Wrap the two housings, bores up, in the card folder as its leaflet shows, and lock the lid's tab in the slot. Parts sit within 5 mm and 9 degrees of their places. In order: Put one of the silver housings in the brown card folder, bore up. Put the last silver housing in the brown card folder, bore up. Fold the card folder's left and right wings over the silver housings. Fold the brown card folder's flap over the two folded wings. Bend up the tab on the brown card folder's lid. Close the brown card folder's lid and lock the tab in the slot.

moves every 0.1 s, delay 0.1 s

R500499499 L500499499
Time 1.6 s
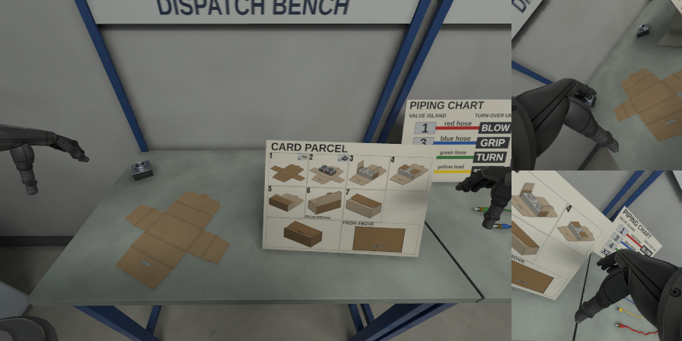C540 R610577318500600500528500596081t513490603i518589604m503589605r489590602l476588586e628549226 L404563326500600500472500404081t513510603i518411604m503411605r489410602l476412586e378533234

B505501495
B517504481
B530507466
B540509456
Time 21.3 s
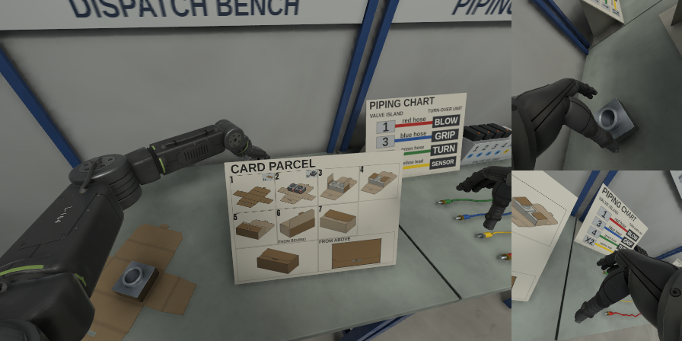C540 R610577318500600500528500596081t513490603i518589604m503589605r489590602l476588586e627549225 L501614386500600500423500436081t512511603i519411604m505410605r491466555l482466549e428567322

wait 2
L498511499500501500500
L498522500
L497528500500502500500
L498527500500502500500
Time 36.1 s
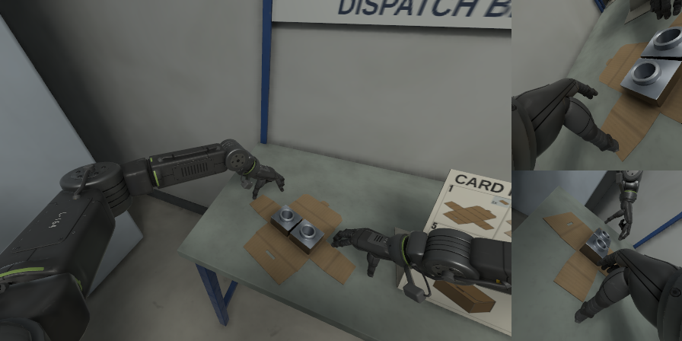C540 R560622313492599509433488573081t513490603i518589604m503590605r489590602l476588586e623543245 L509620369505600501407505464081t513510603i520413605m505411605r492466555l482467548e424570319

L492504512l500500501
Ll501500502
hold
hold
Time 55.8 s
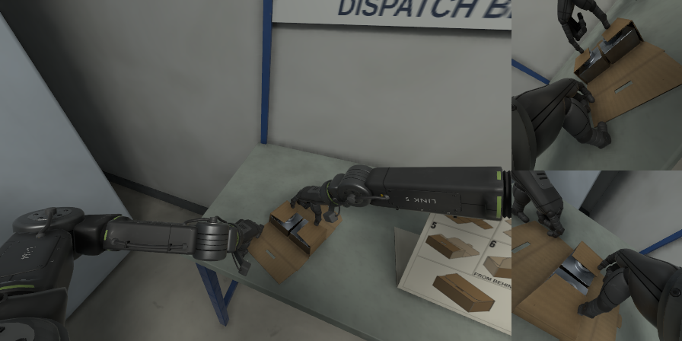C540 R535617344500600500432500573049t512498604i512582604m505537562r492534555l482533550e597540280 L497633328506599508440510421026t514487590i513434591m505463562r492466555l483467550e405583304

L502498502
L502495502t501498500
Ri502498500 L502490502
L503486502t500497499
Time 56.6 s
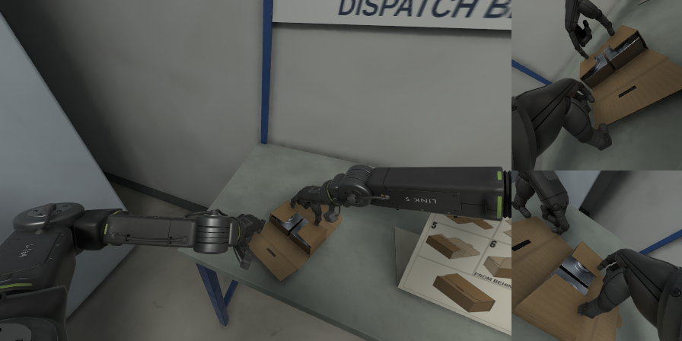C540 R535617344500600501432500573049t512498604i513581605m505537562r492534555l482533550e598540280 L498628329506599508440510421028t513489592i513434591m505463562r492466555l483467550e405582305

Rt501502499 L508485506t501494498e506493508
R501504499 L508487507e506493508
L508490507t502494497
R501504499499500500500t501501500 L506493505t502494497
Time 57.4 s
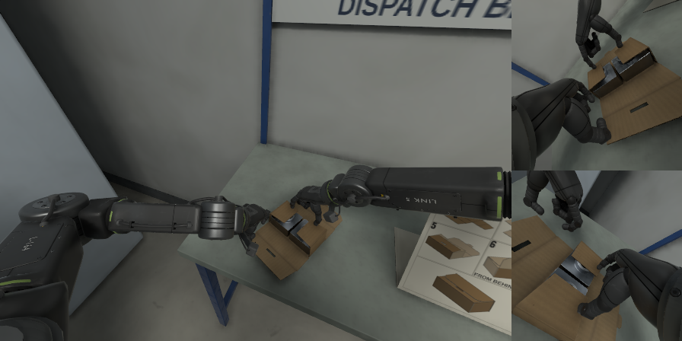C540 R535618344500600500432499573048t514499603i514581605m505537562r492534555l482533550e598540279 L501621332506599508440510421021t515482588i513434591m505463562r492466555l483467550e408579309

R500502498i499498501 L483513484t499504502
R501501498i499498501 L485524485
L492530490
Rt500501500 L498528496
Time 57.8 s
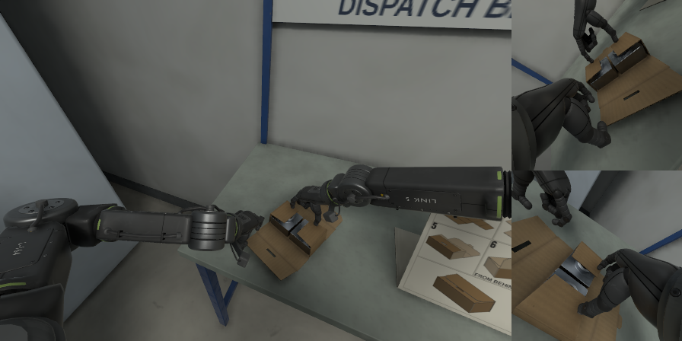C540 R535617344500600500432500573048t513499604i513581605m505537562r492534555l482533550e598540279 L497623328506599509440511421025t513486590i513434591m505463562r492466555l483467550e403580305

Rt499501500i499498500 L501519499
L501510500
Rt499501500
Rt498502500
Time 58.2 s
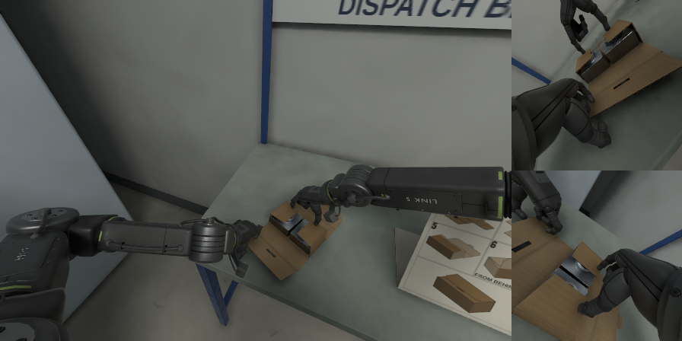C540 R535617343500600500432500573047t513499604i513581605m505537562r492534555l482533550e598540279 L495632326506599508440511421026t513487590i513434591m505463562r492466555l483467550e403583303

hold
hold
Rt498502500
Rt499502501
Rt499503501 L501500500i500500501
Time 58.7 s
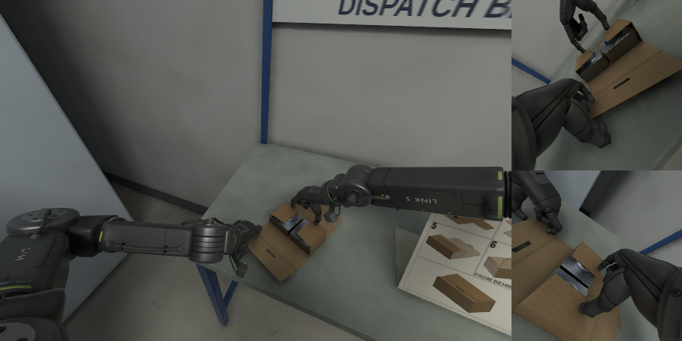C540 R535617343500600500432500573046t512500604i512580605m505537562r492534555l482533550e598540279 L495632327506599508440511421026t513487590i513434591m505463562r492466555l483467550e403583303

hold
hold
hold
L503501502500501496500
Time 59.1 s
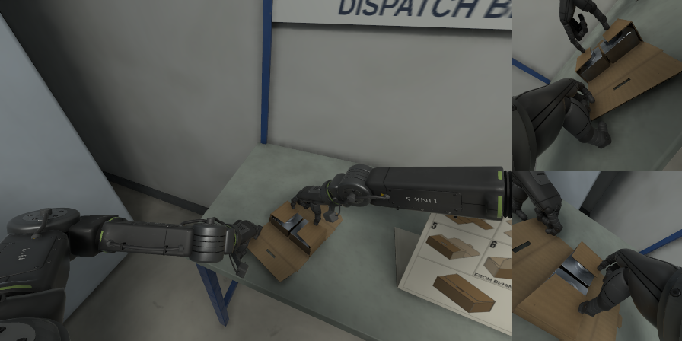C540 R535617343500600500432500573045t512500604i512580605m505537562r492534555l482533550e598540279 L496632327506599509440511421025t514487590i513435592m505463562r492466555l483467550e403583303

Rt499502500 L505501505499501493500
Ri500499500 L506500507499501489500
Ri500500501 L506498507500502487500
Ri500501500 L505497507501502486500i500500499
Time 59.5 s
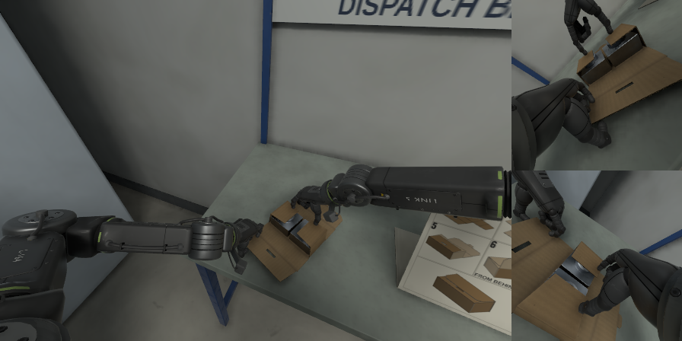C540 R535617343500600500432500573045t512500604i512580605m505537562r492534555l482533550e598540279 L497632328515599507440515421026t514487590i513434592m505463562r492466555l483467550e402583302

Rt499501500 L503495506502502486500
L503490506503502484500
L502486506505503482500
L502482505506504479500
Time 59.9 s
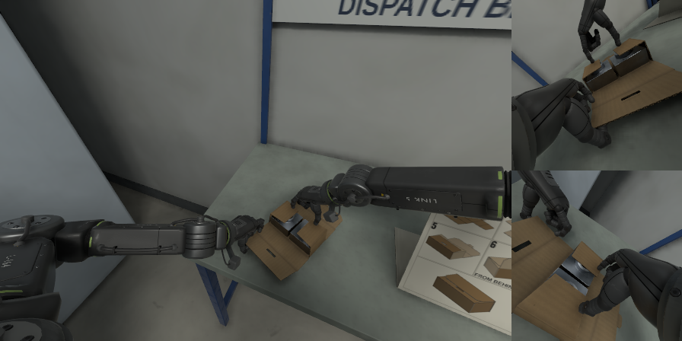C540 R535617343500600500432500573046t512500604i512581605m505537562r492534555l482533550e598540279 L499630331532594509442527423026t514487591i513435591m505463562r492466555l483467550e398583298

L502481505506504479500
L504478506504503483500e492498491
L507476508501501487500e498497499
L511474512498499491500e504495508
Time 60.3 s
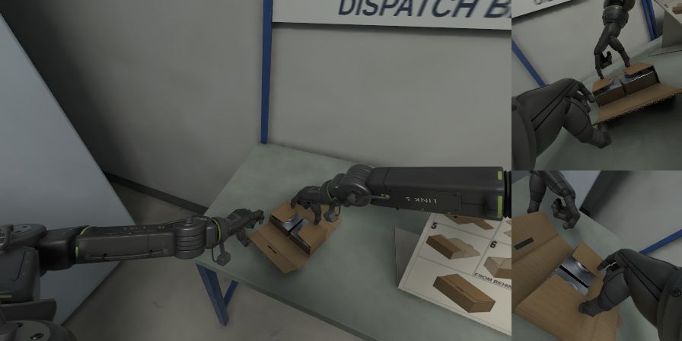C540 R535617343500600500432500573046t512500604i512581605m505537562r492534555l482533550e598540279 L501623333552585513447543427026t514487591i513434591m505463562r492466555l483467550e394583293

L514475516496497494500e509495514
L517477519496496496500
L518480522495495497500t499499499
Ri501499500 L520487524494495497500
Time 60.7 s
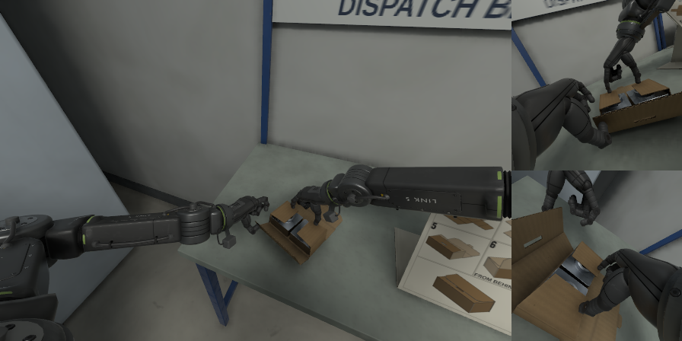C540 R535618343500600500432500573046t512500604i512581605m505537562r492534555l482533550e598540279 L505615339557581511452544424026t514487591i513434591m505463562r492466555l483467550e396581297

L521493526493494496500
L521502525490495496500t500499500
L520508524487495497500t500499500
L516510519487496498500
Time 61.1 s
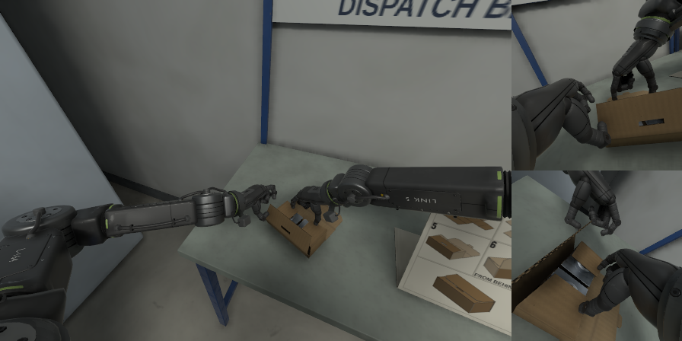C540 R535618343500600500432500574046t512500604i513581604m505537562r492534555l482533550e598540279 L511613346560580508458539418026t513487590i513434591m505463562r492466555l483467550e403582303

L511509515489496500500
L507508511490496501500
L504509509492495503500
L503509508494495503500
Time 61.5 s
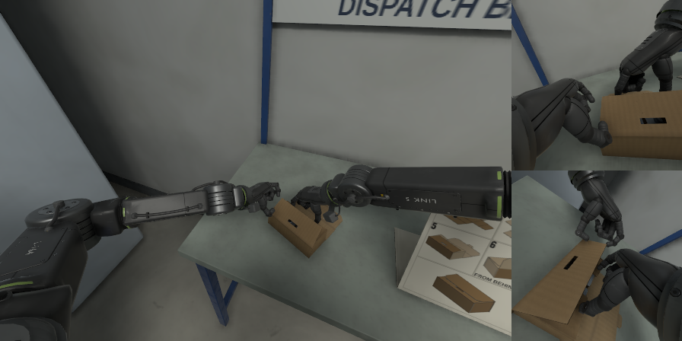C540 R535618344500600500432500574046t511501604i513581605m505537562r492534555l482533550e598540280 L516617352560580498462526411026t515487590i513434591m505463562r492466555l483467550e409582308

L502509507496496504500
L502507504498497503500
Rt499500500i499500500 Lt497499500
hold
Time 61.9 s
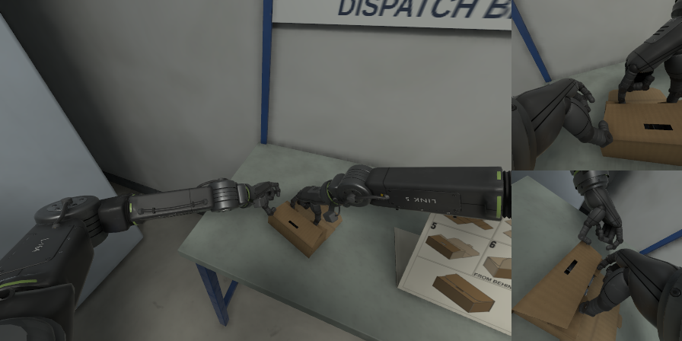C540 R535618344500600500432500573046t511501604i513581605m505537562r492534555l482533550e598540280 L516619354557582497466520408025t516487590i513434591m505463562r492466555l483467550e411582310

Lt496499500
Lt496499500
Lt495499500
hold
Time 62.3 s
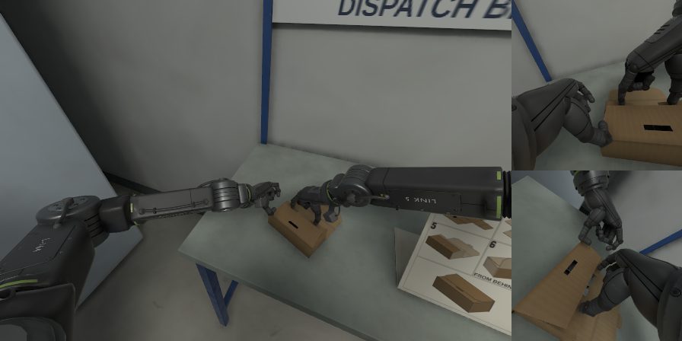C540 R535618344500600500432500573046t511501604i512581605m505537562r492534555l482533550e598540280 L516619354557582497466520408025t515486590i513434591m505463562r492466555l483467550e412582310

hold
R501500500t500500499
R505495503500502500500t501502496i500494493
R511489506500504500500t501507490i500488487
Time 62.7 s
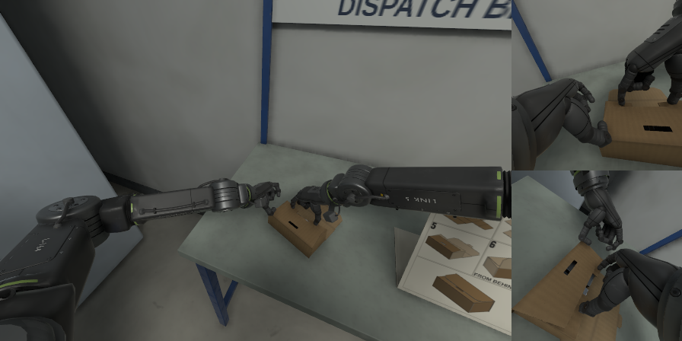C540 R535618344500600500432500573046t512501604i512581605m505537562r492534555l482533550e597540280 L516619354557582497466520408025t514486590i513434591m505463562r492466555l483467550e412582310

R517490508500511500500t501509488i501489488e506496494 L499502500t496500501
R522495508499518500500t501509490i501492493e506499495
R525501508498522499500t500502495i500497498e504497496 Lt496501501
R526503508498524499500t500502498i500498499
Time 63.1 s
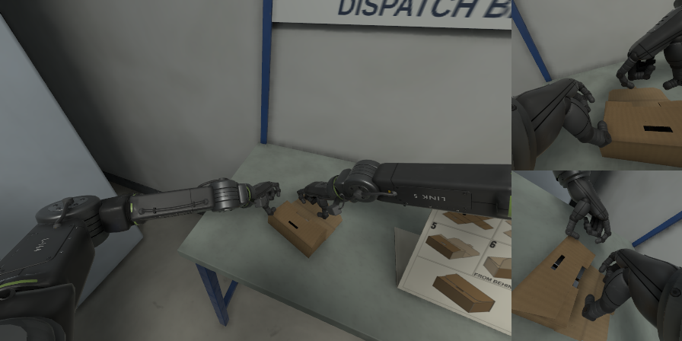C540 R541615346500600499443501582028t513511592i513567592m505537562r492534555l482533550e599539278 L516619354557582497466520408025t514486590i513434591m505463562r492466555l483467550e412582310

R527504509498525499500t500502499
R527505508499525498500
R526506510499525498500
R525508512498525498500
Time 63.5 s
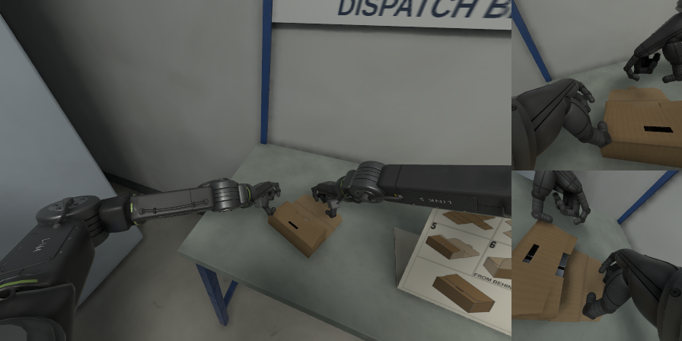C540 R550617349500600496468504595026t513513590i513566591m505537562r492534555l482533550e600538277 L516619354557582497466520408025t514486590i513434591m505463562r492466555l483467550e412582310

R523515518498524499500
R521521524498524499500e490525513
R519525529498523500500e485530517
R518526530498522500500e481529518
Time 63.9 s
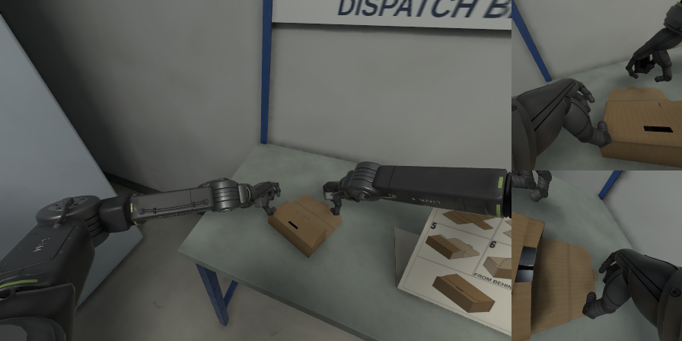C540 R558622355500600493496507600025t513513590i513566591m505537562r492534555l482533550e598541279 L516618354557582497466520408025t514486590i513434591m505463562r492466555l483467550e412582310

R512519521498515500500e484521514
R506510511 Lt497501500
hold
hold
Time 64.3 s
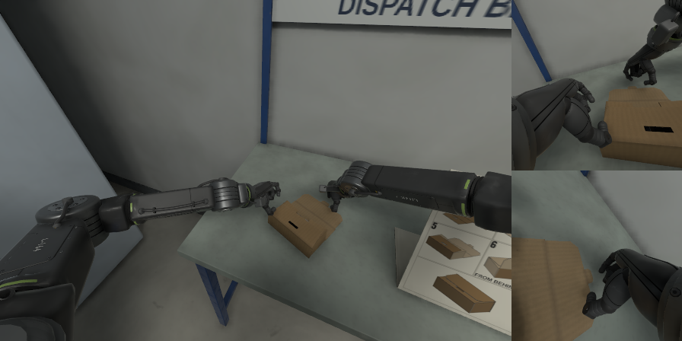C540 R562628362498600491512509599025t513513590i513566591m505537562r492534555l482533550e594549283 L516618354557582497466520408025t514487590i513434591m505463562r492466555l483467550e412582309

hold
R500505500502500499500
R500510500503500499500 Lt497502500
R499514499504501499500
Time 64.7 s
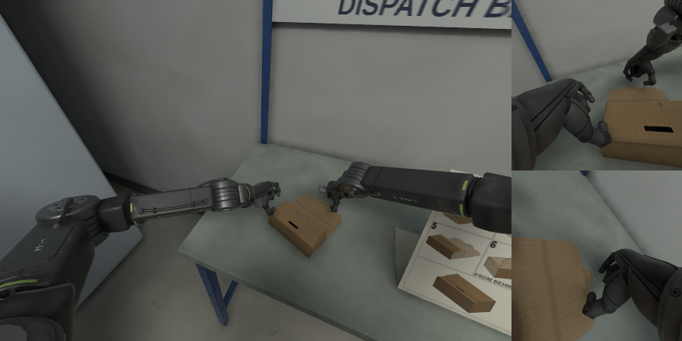C540 R562628362499600492512509599025t513513590i513566591m505537562r492534555l482533550e593549284 L516618354557582497466520408025t514487590i513434591m505463562r492466555l483467550e412582309

R499514499504501499500 Lt497502501
R499511498504500499500 Lt498502501
R500508498
R499504497
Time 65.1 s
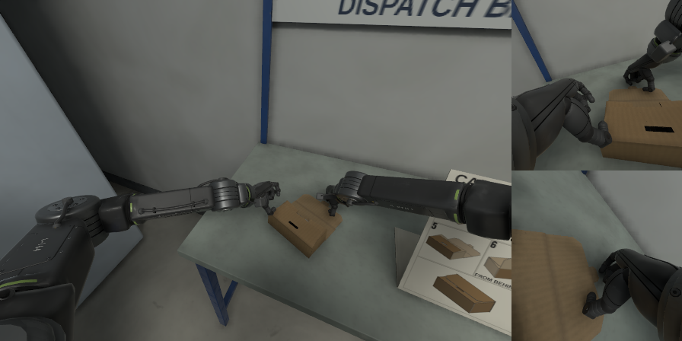C540 R561633362500600496513504599025t513513590i513566591m505537562r492534555l482533550e593552284 L516618354557582497466520408026t515487591i513434591m505463562r492466555l483467550e412582309

R497504495i500500501
R496504495
R495503494500500500500t501498501
R496503495502500500500
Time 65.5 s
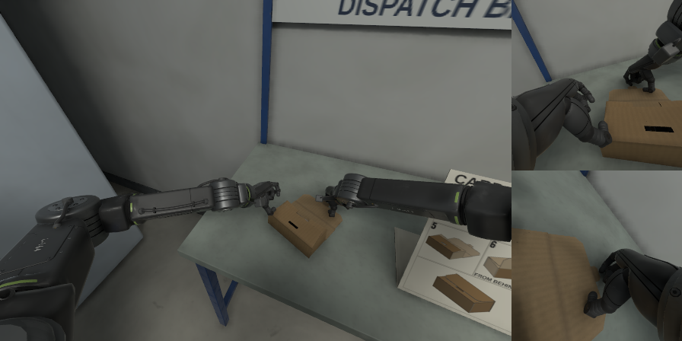C540 R561633362500600497513503599024t512515590i513566591m505537562r492534555l482533550e594552284 L516618354557582497466520408025t515487591i513434591m505463562r492466555l483467550e412582310

R497502496505500499500t502497501
R498502497507499499500 Lt497502500
R498501497508498499500i500498501
R498501496509495499500t502496501i500497500 Lt498502500
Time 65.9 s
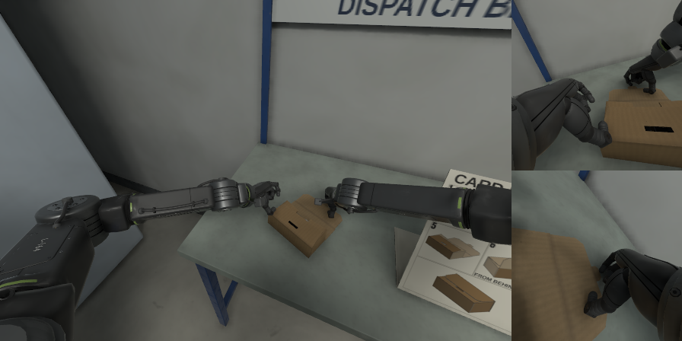C540 R560632361501600503513497599024t512515590i513567592m505537562r492534555l482533550e595552283 L516618354557582497466520408025t515487591i513434591m505463562r492466555l483467550e411582310

R498500496509493500500t503495501
R498501495509490500500i501496499
R498501494507489500500 Lt498502500
R497502493505488500500t502494501i501495498
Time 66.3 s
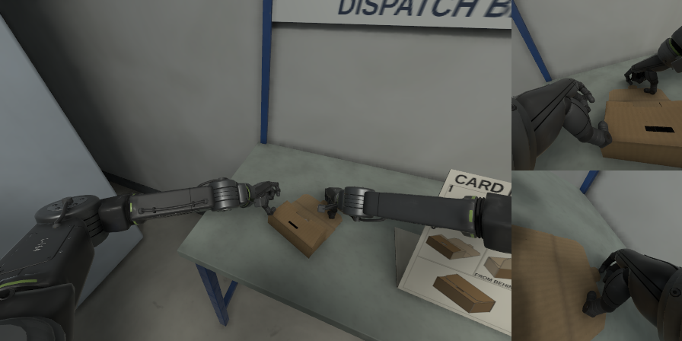C540 R560632361501599513505487599025t514515590i513568593m505537562r492534555l482533550e598553280 L516618354557582497466520408026t515487590i513434591m505463562r492466555l483467550e411582309

R495502493503487500500 Lt499502500
R494503492501488500500i501493498e506506495
R493504492499489500500t499496500e504505497 Lt500502500
R492505492497492500500i502490498 Lt501502500e501499501
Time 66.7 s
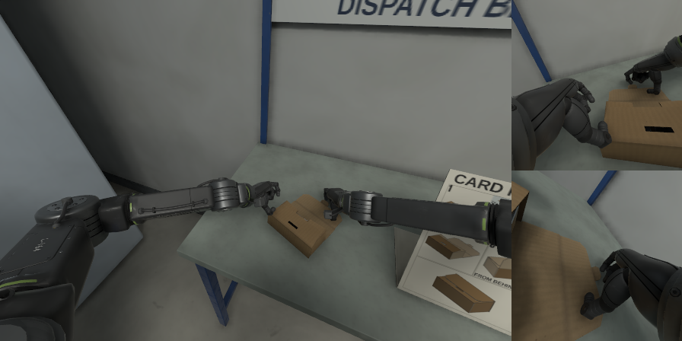C540 R560631360500599517493483598031t516510591i512570591m505537562r492534555l482533550e601554278 L516618354557582497466520408026t514487590i513434591m505463562r492466555l483467550e411582309

R492507492494495500500t498502499i502489499
R496508494492498499500t498503499 Lt501502499
R498506497490499499500t500503499i500497501e489493509 Lt501502499
R499504498490501498500t501502500i500500501e489493508
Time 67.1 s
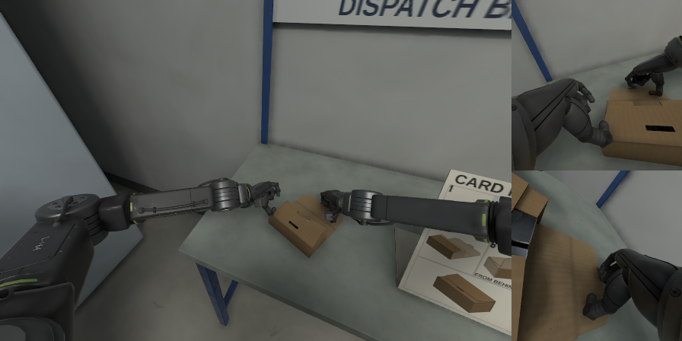C540 R558632358499599511487489599023t512513590i515560589m505537562r492534555l482533550e601553278 L516619354557582497466520408026t516487590i513434591m505463562r492466555l483467550e412582310

R500501499490502499500i499501502e491497507
R500493498492502499500t502500501i499503502
R504485497493503499500i499504502e502495498
R515484492494504499500t500499500i499504501
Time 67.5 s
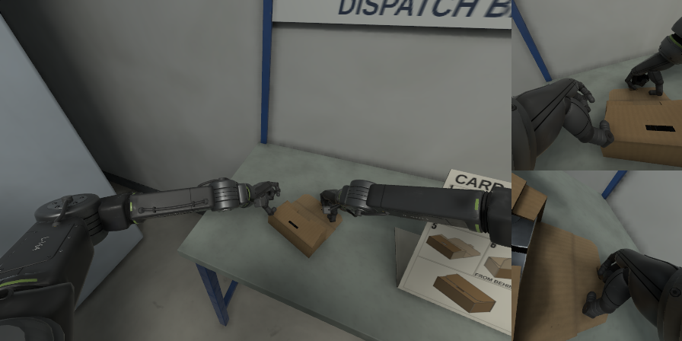C540 R558631357501600500489500599022t514514590i514561591m505537562r492534555l482533550e598551280 L516619354557582497466520408026t518488590i513434591m505463562r492466555l483467550e412581310

R527489487494505500500i499504500
R531498484495504500500
R528505484496504500500
R519506488 Lt499501499
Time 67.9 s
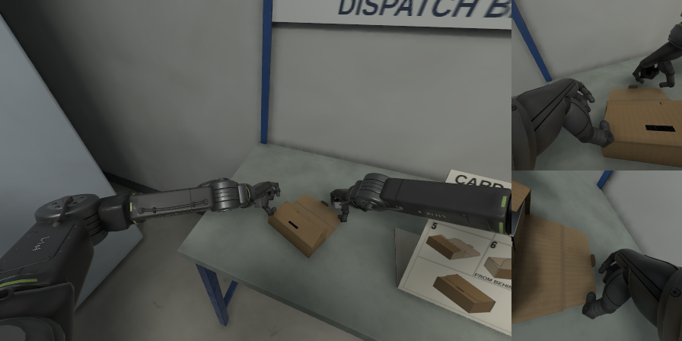C540 R565629353501600494494506600026t514513590i513565592m505537562r492534555l482533550e602549276 L516619354557582497466520408026t517488590i513434591m505463562r492466555l483467550e411581310

hold
hold
R500500499499500500500
hold
